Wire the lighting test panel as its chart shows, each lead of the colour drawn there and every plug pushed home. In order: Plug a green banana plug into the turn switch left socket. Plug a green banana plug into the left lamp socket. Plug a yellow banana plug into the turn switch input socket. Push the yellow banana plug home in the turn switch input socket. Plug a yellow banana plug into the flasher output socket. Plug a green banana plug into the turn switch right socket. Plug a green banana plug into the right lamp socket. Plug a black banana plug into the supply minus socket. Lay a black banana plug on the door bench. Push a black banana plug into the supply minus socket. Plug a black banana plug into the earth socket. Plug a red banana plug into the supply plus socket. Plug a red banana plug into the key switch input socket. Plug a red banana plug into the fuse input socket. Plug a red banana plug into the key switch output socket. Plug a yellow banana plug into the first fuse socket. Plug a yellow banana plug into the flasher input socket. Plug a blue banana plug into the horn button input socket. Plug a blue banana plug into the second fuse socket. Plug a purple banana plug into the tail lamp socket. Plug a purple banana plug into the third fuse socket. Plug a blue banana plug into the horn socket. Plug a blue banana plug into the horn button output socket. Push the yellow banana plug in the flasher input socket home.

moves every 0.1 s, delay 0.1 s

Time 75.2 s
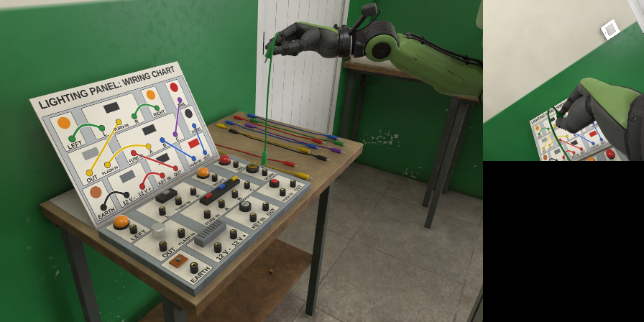C528 R517540454414530460453478585001t516536624i516557626m507545563r490543556e641559449

hold
hold
hold
hold
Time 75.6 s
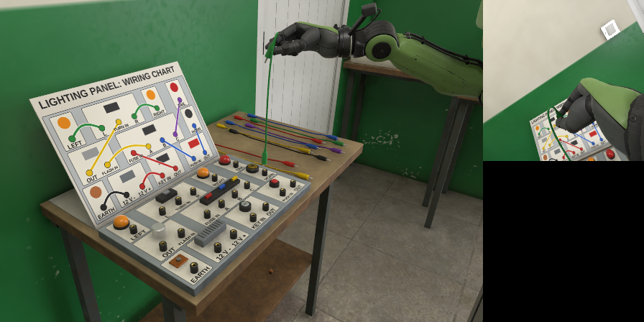C528 R517540454414530460453478585001t516536624i516557626m507545563r490543556e641559449

hold
hold
hold
R502505499
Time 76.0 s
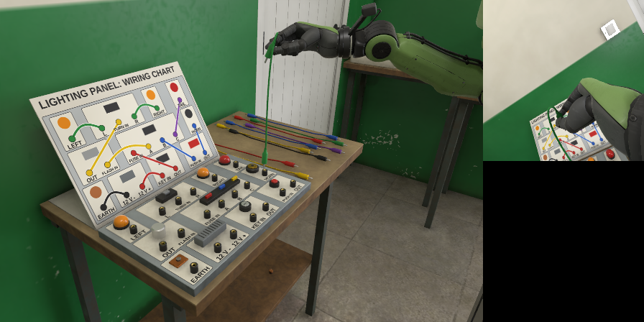C528 R517540454414530460453478585001t516536624i516557626m507545563r490543556e641559449

R503509498
R504511497
R505510496
R505511496500499500500
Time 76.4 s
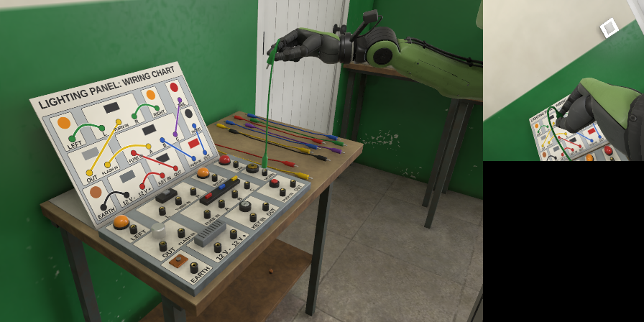C528 R518544453414530459452478585001t516536624i516557626m507545563r490543556e643559447

R504511497
R504511497
R505510497
R504510497500500500500
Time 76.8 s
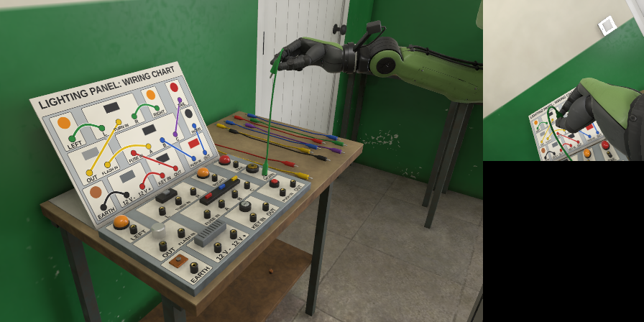C528 R520548452414530459452478585001t516536624i516557626m507545563r490543556e646558444

R504511497
R504511497
R504511497
R503507498
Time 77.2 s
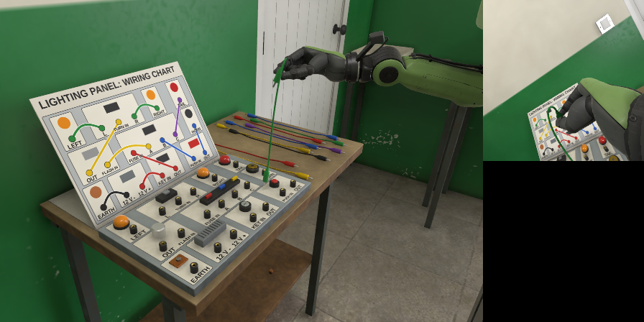C528 R522553451414530459452478585001t516536624i516557626m507545563r490543556e648558440

hold
hold
hold
hold
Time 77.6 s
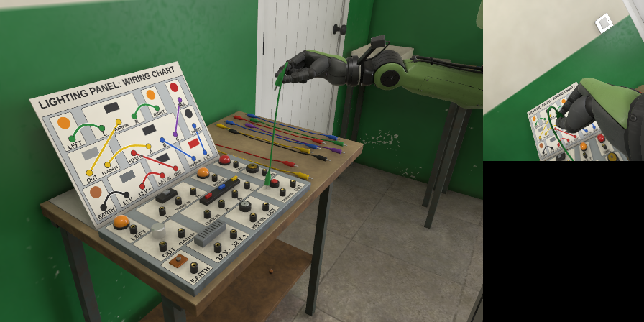C528 R522554451414530459452478585001t516536624i516557626m507545563r490543556e649558439

hold
hold
hold
hold
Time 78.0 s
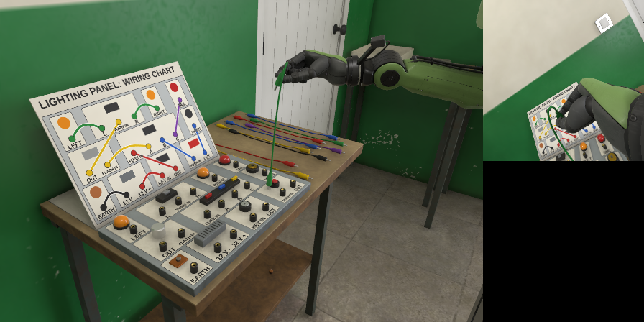C528 R522554451414530459452478585001t516536624i516557626m507545563r490543556e649558439

hold
hold
hold
hold
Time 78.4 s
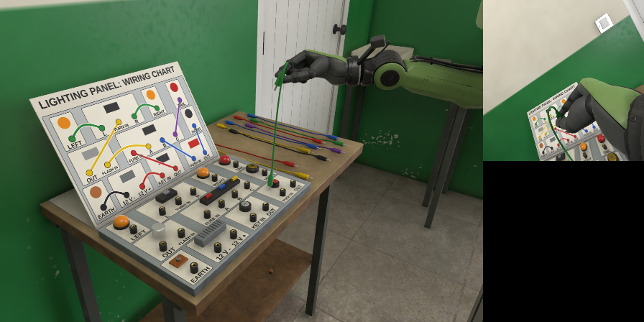C528 R522554451414530459452478585001t516536624i516557626m507545563r490543556e649558439

hold
hold
hold
hold
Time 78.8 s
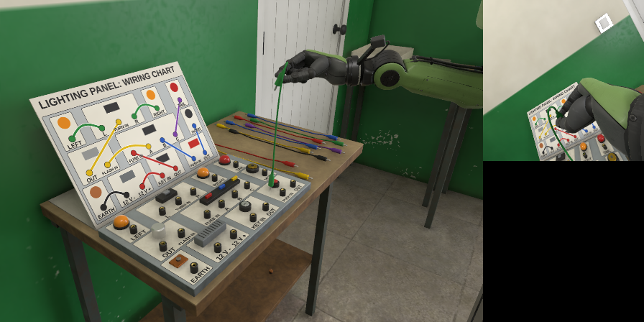C528 R522554451414530459452478585001t516536624i516557626m507545563r490543556e649558439

hold
hold
R499502499499501500500
R498505498499502500500
R497509495498503499500
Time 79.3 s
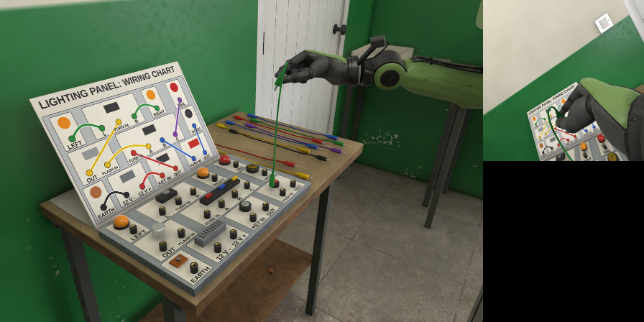C528 R522554451414530459453478585001t516536624i516557626m507545563r490543556e649558438

R495512493498504499500
R492514494500504499500
R491515495502503500500
R490514496503502500500
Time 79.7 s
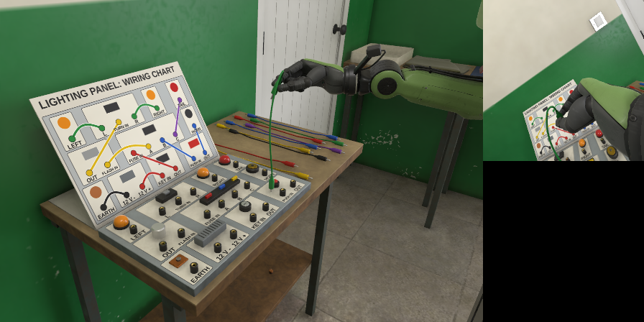C528 R520559449412530464457480588000t516536624i516557626m507545563r490543556e646560428

R490513496503502500500
R492509497503501500500
R496506498
R498502499501500500500
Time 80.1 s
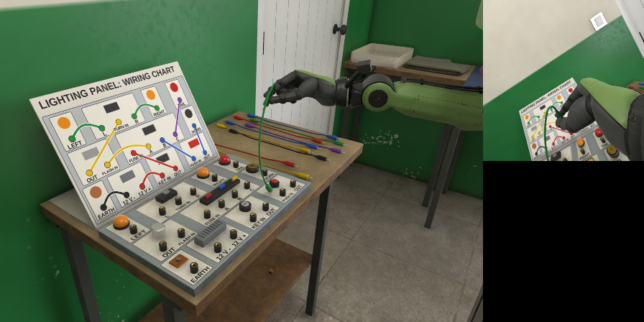C528 R516565447411531468460476588000t516536624i516557626m507545563r490543556e641562421

hold
hold
hold
B500500504
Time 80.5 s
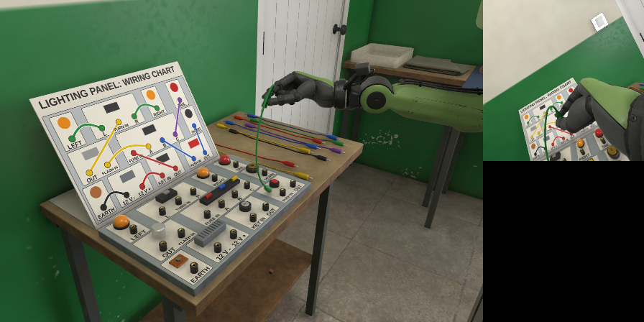C528 R516565447411532468460476588000t516536624i516557626m507545563r490543556e640562421

B500500518
B500500537
B500500553
B500500559
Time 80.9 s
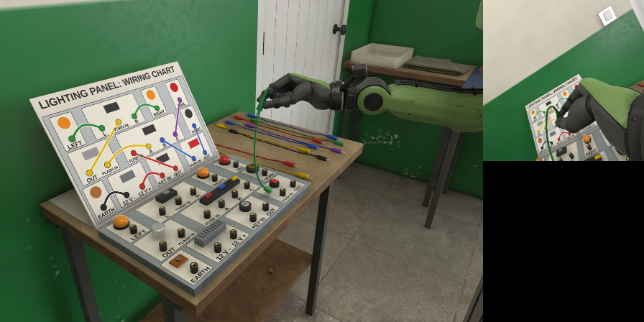C528 R511565439413532462454476585000t516536624i516557626m507545563r490543556e638562422

R499500499 B500500557
R500500499 B500500547
R501500500500500500500 B500500531
hold
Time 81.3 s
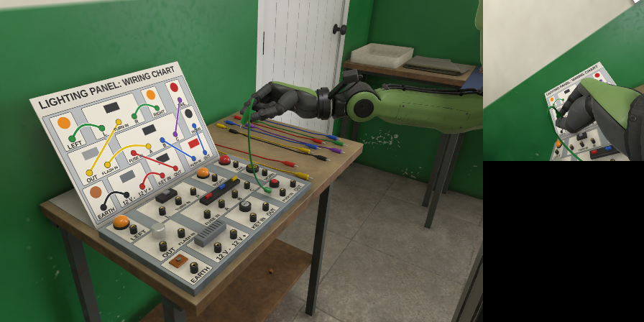C528 R503565422420532449441476577000t516536624i516557626m507545563r490543556e631562424

hold
hold
hold
hold
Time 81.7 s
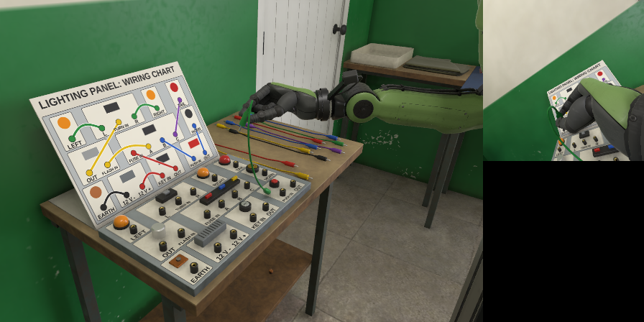C528 R503565421421532448440476576000t516536624i516557626m507545563r490543556e630562425

hold
hold
hold
R497501501
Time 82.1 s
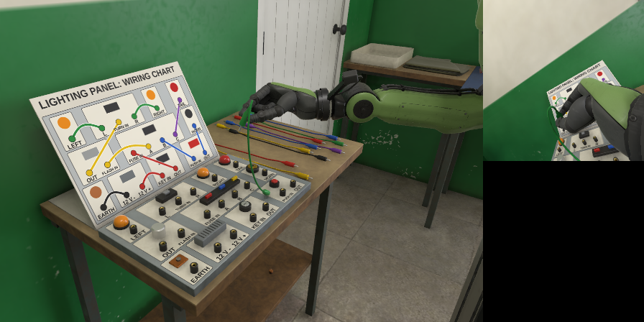C528 R503565421421532448440476577000t516536624i516557626m507545563r490543556e630562425

R494502501501500499500
R489504501501500498500
R485506501501500497500
R483508497500501495500
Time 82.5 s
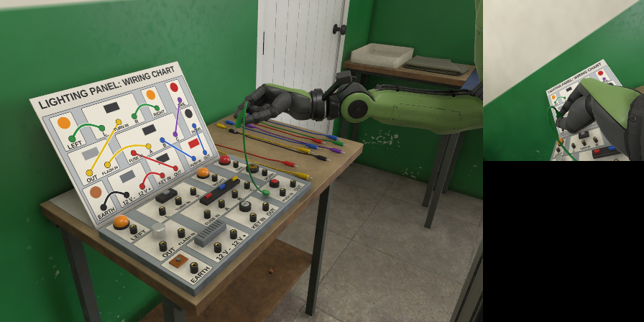C528 R500567422421534448440476576000t516536624i516557626m507545563r490543556e628563425

R482508493499501493500
R480510493499501493500
R478511496500500494500
R477512499501500493500
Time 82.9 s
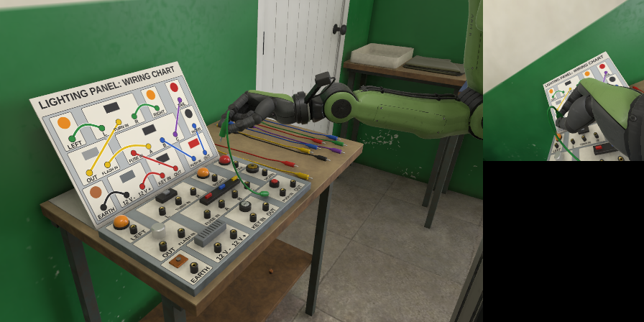C528 R491571419424540449439482577000t516536624i516557626m507545563r490543556e619565422

R477513499501499493500
R477514499500499493500
R478515499500500494500t501516495i502485495
R479516500501499494500
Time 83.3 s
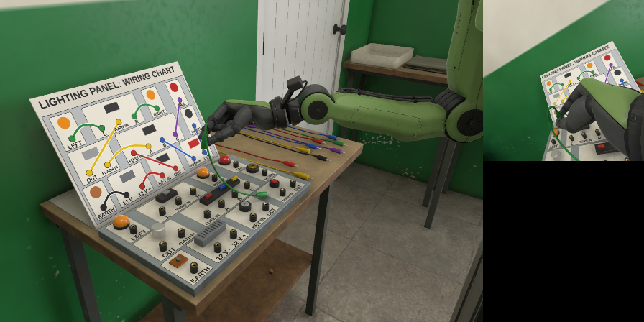C528 R481577419429548449437488576000t516536624i516557626m507545563r490543556e608567422

R480518501501499493500
R480518502500500493500t502516494i503483493
R479518501500500494500t502514495i503484494
R480518501501499494500
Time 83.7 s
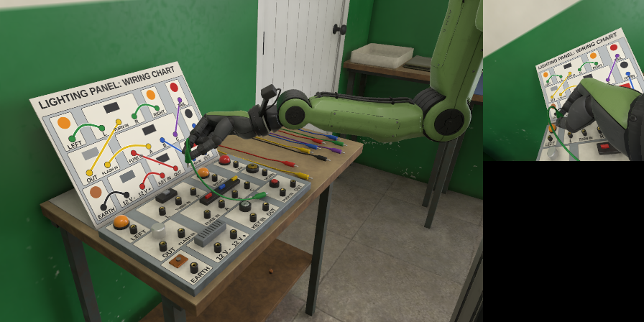C528 R472586419434554448435494576000t515536624i516558626m507545563r490543556e598567422

R481518501501499493500t502516495i502483494
R482519501500500495500t501515495i501484494
R482520502500500497500t502516495i502483494
R483519502t502515495i502484494
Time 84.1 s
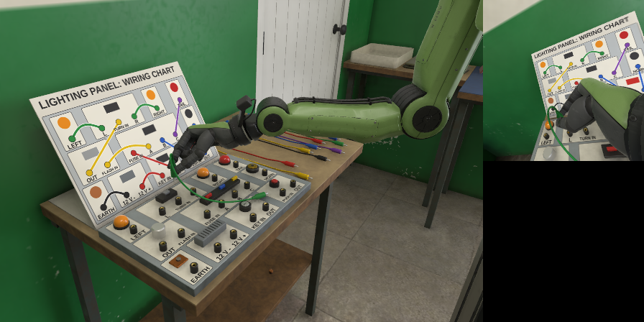C528 R464594419439560448434498575000t515536625i516558626m507545563r490543556e587565423

R485517502
R488515502
R491511502
R494507502
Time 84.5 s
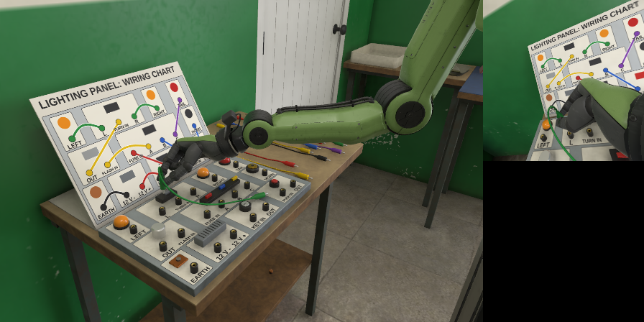C528 R458601420439560448434499575000t515536625i516558626m507545563r490543556e580564424

R497505501
hold
hold
hold
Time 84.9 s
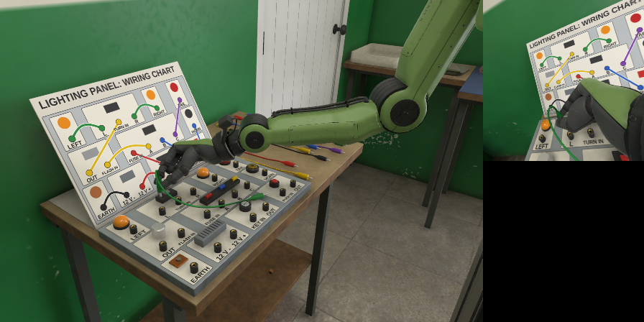C528 R457603420439560448434499575000t515536625i516558626m507545563r490543556e577563424

hold
R500502501
R499505501
R499509500499501501500
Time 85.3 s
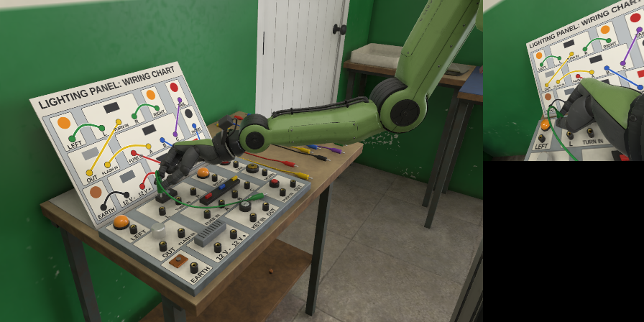C528 R457604420439560448434499575000t515536625i516558626m507545563r490543556e577563424

R500511499498501502500
R501511499
R500509499499501501500
R500506499
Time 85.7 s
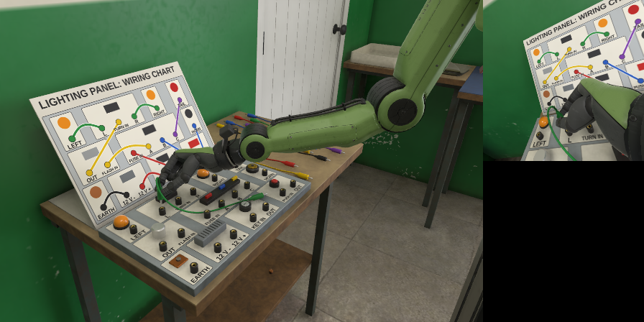C528 R457608420438558448435499576000t515536625i516558626m507545563r490543556e576562424

R500504500
hold
R500500500500500500500
R500500500
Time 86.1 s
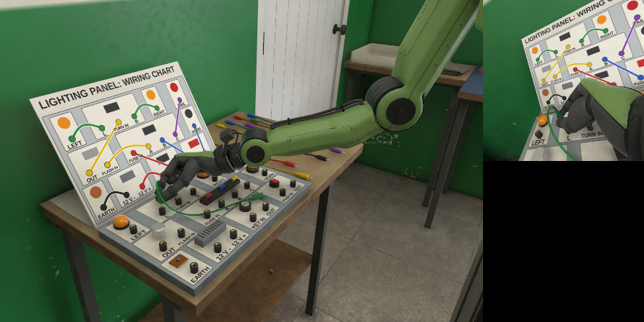C528 R457610420437558448435499576000t515536625i516558626m507545563r490543556e575562424

hold
hold
hold
hold
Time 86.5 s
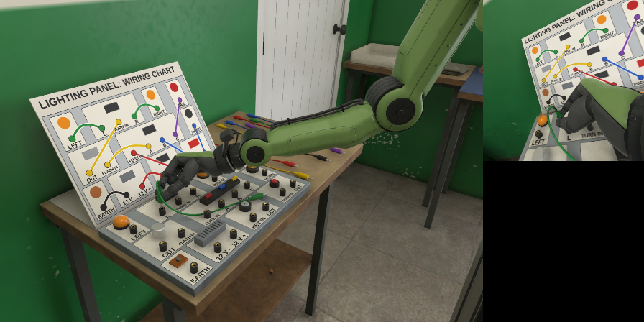C528 R457610420437558448435499576000t515536625i516558626m507545563r490543556e575562424

hold
hold
R500502499
R500503499
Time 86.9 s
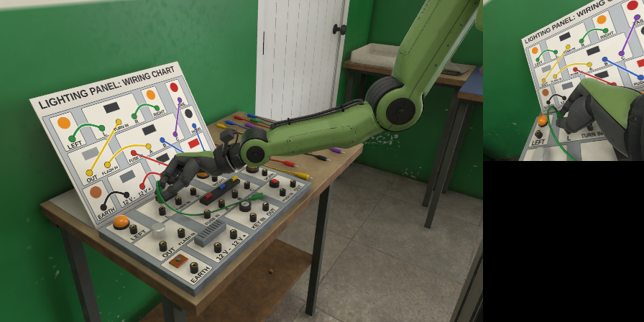C528 R457610420437558448435499576000t515536625i516558626m507545563r490543556e575562424

R500504500
R501504500
R501504501
R501504500
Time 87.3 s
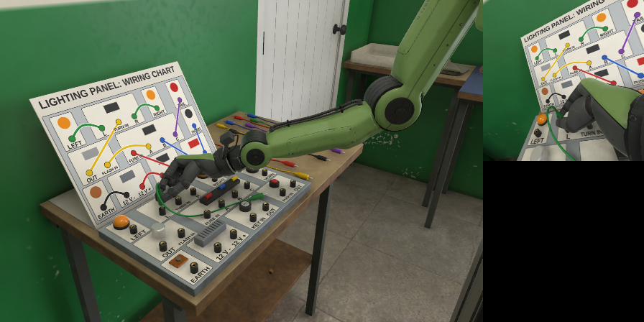C528 R457611420437557447435499576000t515536625i516558626m507545563r490543556e574562424

R500504500
Rt501518493i503482493
Rt502521492i504479492
R501502500t502523490i505477490
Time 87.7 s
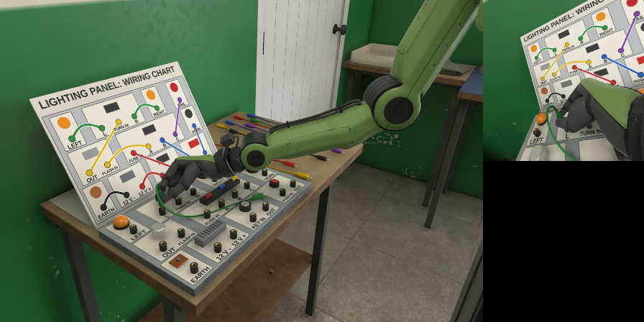C528 R457612420437557448435499576000t516536624i516558626m507545563r490543556e574562424

Rt502526489i504474488
Rt502528488i504471486
Rt503529487i506470485
hold
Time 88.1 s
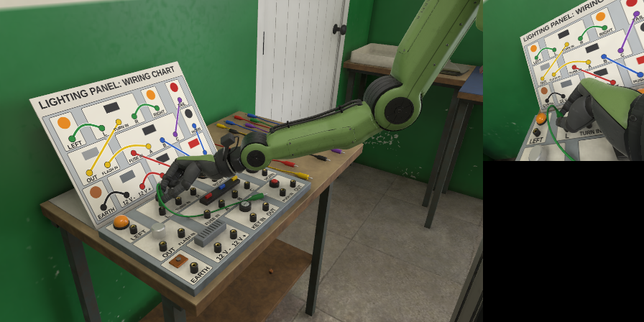C528 R457612420437557448435499576000t516537624i516558626m507545563r490543556e574562424

R500503499
R500504499
R501506500
R501506500
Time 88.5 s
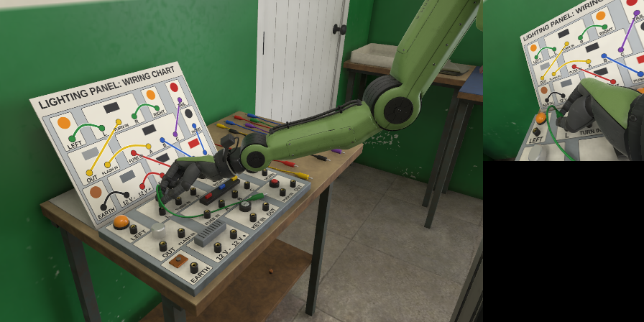C528 R457612420437557448435499576000t516537624i516557626m507545563r490543556e574562424

hold
R501505500
hold
hold
